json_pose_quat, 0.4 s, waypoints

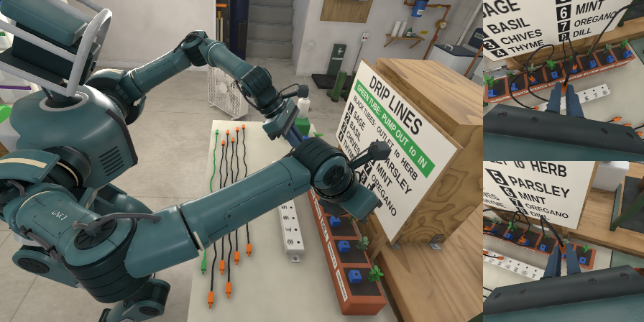R 690 -239 1040, 64 23 -74, 47 -87 13, 11. L 618 -9 1023, 64 -18 -75, -44 -88 -17, 11. Base. Camera 429 -582 1435, 4 77 -64, 100 -1 6
{"right": {"position": [0.690, -0.239, 1.040], "rotation": [0.026, -0.897, -0.251, -0.362], "gripper": 0.011}, "left": {"position": [0.618, -0.009, 1.023], "rotation": [0.003, 0.903, -0.243, 0.355], "gripper": 0.011}, "base": [0.000, 0.000, 0.000]}

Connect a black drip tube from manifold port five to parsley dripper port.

{"right": {"position": [0.704, -0.237, 0.972], "rotation": [0.076, -0.873, -0.142, -0.460], "gripper": 0.000}, "left": {"position": [0.609, -0.049, 0.913], "rotation": [0.058, 0.881, -0.122, 0.454], "gripper": 0.000}}
